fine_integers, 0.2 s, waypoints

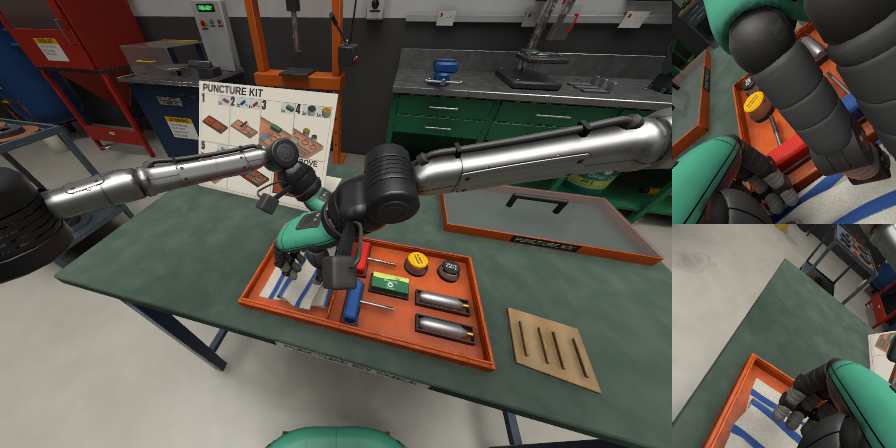R 372 52 942, 0 1 -100, 33 94 1, 26, tips 15 27 124, 21 67 125, 4 68 125, -13 68 122, -28 71 110. L 493 2 880, 0 -1 -100, 23 97 -1, 11, tips 15 -34 124, 21 -59 125, 4 -60 125, -13 -58 121, -28 -59 110. Base. Head 0 34. Camera 160 0 1263, 72 0 -69, 0 -100 0
37186,5153,94176,5257,30970,106,2579,1484,2685,12427,2095,6736,12503,392,6793,12534,-1263,6782,12156,-2784,7056,10953,49285,192,87978,3591,31191,-101,1080,1523,-3391,12436,2083,-5896,12521,387,-6047,12502,-1269,-5794,12137,-2804,-5909,10951,0,0,0,11,5995

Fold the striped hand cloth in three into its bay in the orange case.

37151,5155,94169,5259,30939,134,2612,1495,2651,12434,2091,6728,12505,316,6844,12534,-1259,6775,12159,-2797,7201,10951,49410,393,87938,3593,31195,-96,0,1507,-4033,12438,2084,-5148,12530,386,-5235,12513,-1273,-4983,12145,-2795,-4901,10958,-19,10,10,89,5812
